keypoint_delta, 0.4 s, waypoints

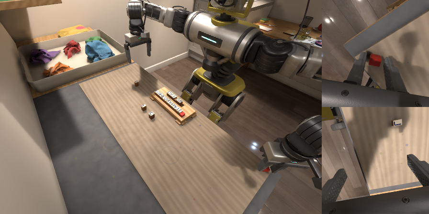R -105 381 713, 0 100 0, -78 0 -63, 110. L 356 474 178, 0 100 0, -99 0 13, 32. Base. Camera 513, 1 73 68, 100 -2 0

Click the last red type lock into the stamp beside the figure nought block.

R500500500 L500505500500500500500500500 B500500500
